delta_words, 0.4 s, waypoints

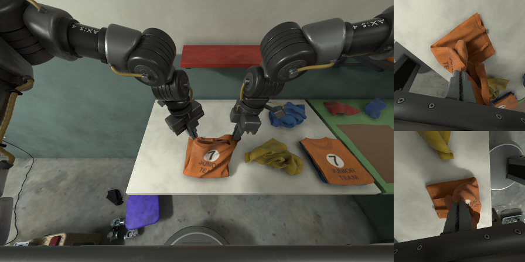R 141 387 319, -10 100 1, 1 1 -100, 3. L -13 389 321, 24 97 4, 75 -21 63, 3. Base. Head 0 49. Camera 1391, 0 75 66, 100 0 0

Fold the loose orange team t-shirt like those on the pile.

R right 9 down 6 away 5 tipleft 1 close 3 L right 9 down 6 away 5 tipaway 1 cw 12 tipright 3 close 3 B501500500
